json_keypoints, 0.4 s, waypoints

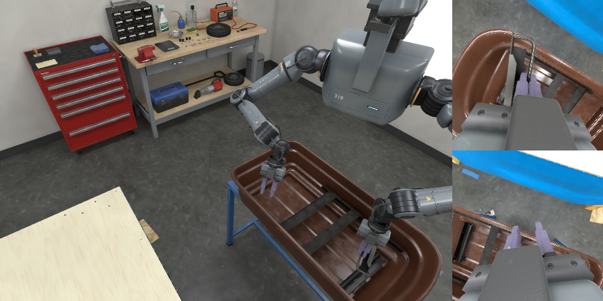R 427 -165 1085, 47 10 -88, 20 -98 0, 31. L 433 252 1049, 30 1 -96, 2 -100 0, 6. Base. Camera 1167 162 2049, -59 -44 -68, -60 80 0
{"right": {"points": [370.5, -176.6, 1190.2, 422.2, -139.5, 1085.3, 432.5, -189.9, 1085.1]}, "left": {"points": [398.0, 250.7, 1164.1, 433.6, 238.6, 1049.4, 433.2, 264.7, 1049.5]}, "base": [0.0, 0.0, 0.000]}

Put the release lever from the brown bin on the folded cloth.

{"right": {"points": [370.6, -177.8, 1190.6, 422.2, -140.7, 1085.7, 432.6, -191.1, 1085.5]}, "left": {"points": [398.1, 249.3, 1164.3, 433.7, 240.4, 1049.6, 433.4, 260.4, 1049.7]}, "base": [15.5, -71.4, -0.106]}
